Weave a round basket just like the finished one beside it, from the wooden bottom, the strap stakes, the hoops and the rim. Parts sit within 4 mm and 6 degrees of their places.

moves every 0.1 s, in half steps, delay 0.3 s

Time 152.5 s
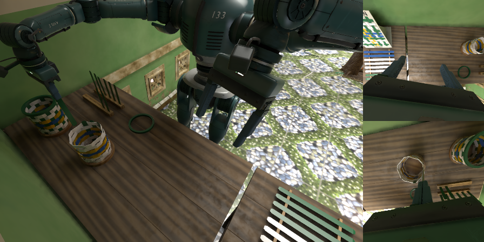C548 R389606371499600500417500555000e410554443 L519568304470592475436500577089e608534332

R500504500
hold
R500502500
hold
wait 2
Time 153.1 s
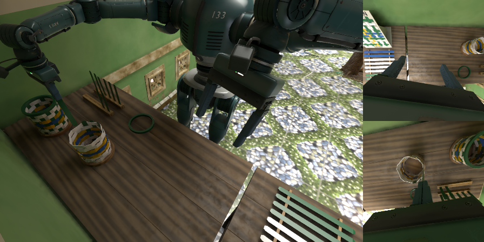C548 R389607371499600500417500555000e410554443 L519568304470592475436500577089e608534332

hold
R499502502
hold
hold
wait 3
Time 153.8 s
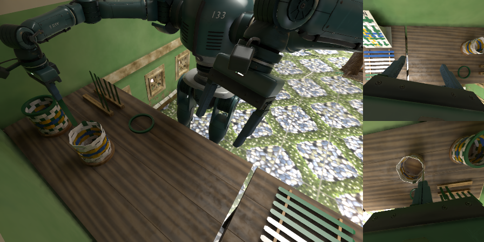C548 R389608371499600500417500555000e410554443 L519568304470592475436500577089e608534332

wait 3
R500502500 L500502500
R500510500e500506500 L500510500e500512500
R500524500e500520500 L500524500e500526500
R500536500e500534500 L500538500e500536500
R499546497e500542500 L500546500e502542501
R498552499e499546502 L500552500e502546501
R500552500e499548502 L500550500e500548500
